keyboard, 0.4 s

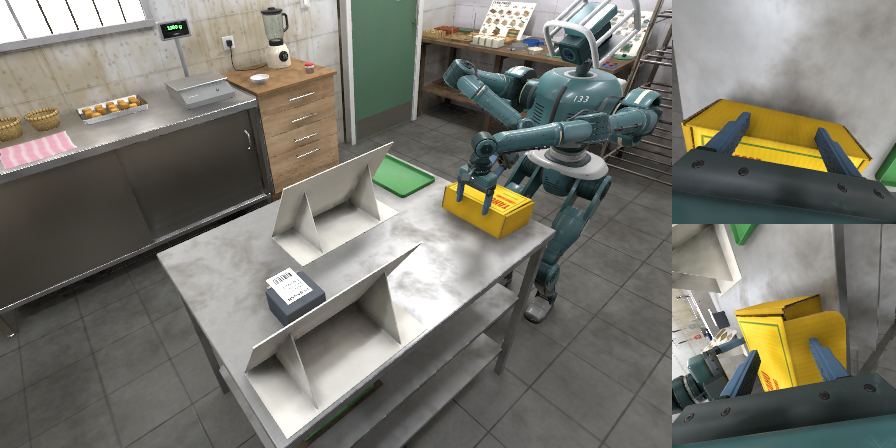R 493 713 1183, -63 64 -45, 51 77 38, 68. L 396 723 1033, -2 100 -1, -58 0 81, 90. Base. Camera 1634, -4 60 80, 100 6 0

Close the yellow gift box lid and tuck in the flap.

R> a4 r12 s2
